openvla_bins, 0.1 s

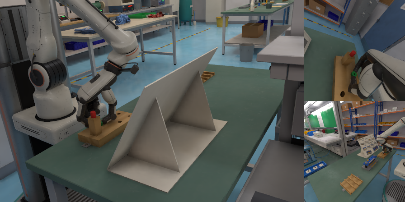R -185 86 999, 7 93 37, -91 21 -36, 6, tips 24 45 155, 26 82 156, 9 62 94, -14 58 83, -30 58 76. Base. Camera 465, -7 -92 -37

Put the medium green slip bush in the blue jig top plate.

128 127 127 128 128 128 0 128 128 128 128 128 128 128 129 127 128 128 128 128 128 127 128 128 128
